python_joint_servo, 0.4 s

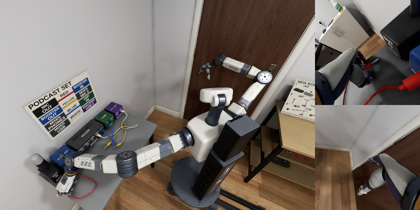R joints -10 127 30 102 112 -64 31, 517 -340 232, 0 0 -100, 100 0 0, 96, tips 15 -12 123, 21 106 124, 4 106 125, -13 107 122, -28 104 102. L joints 31 113 -64 63 -97 67 -93, 168 887 -2, 0 0 -100, 53 -85 0, 15, tips 17 -26 106, 17 -68 107, 6 -44 74, -10 -40 66, -22 -39 60. Torso joints 429. Base. Camera -331 564 939, 66 -33 -68, -45 -89 0
right.servo_j([-0.177, 2.225, 0.527, 1.774, 1.951, -1.117, 0.536])
right.gripper.move(0.096)
right.move_thumb(0.015, -0.012, 0.123)
right.move_index(0.021, 0.106, 0.124)
right.move_middle(0.004, 0.106, 0.125)
right.move_ring(-0.013, 0.107, 0.122)
right.move_little(-0.028, 0.104, 0.102)
left.servo_j([0.544, 1.967, -1.108, 1.107, -1.690, 1.171, -1.629])
left.gripper.move(0.015)
left.move_thumb(0.017, -0.026, 0.106)
left.move_index(0.017, -0.068, 0.107)
left.move_middle(0.006, -0.044, 0.074)
left.move_ring(-0.010, -0.040, 0.066)
left.move_little(-0.022, -0.039, 0.060)
torso.move(0.429)
base.move(0.000, 0.000, 0.000)

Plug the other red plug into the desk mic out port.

left.servo_j([0.543, 1.964, -1.115, 1.108, -1.690, 1.165, -1.625])
left.gripper.move(0.008)
left.move_thumb(0.017, -0.031, 0.106)
left.move_index(0.017, -0.064, 0.107)
left.move_middle(0.006, -0.044, 0.073)
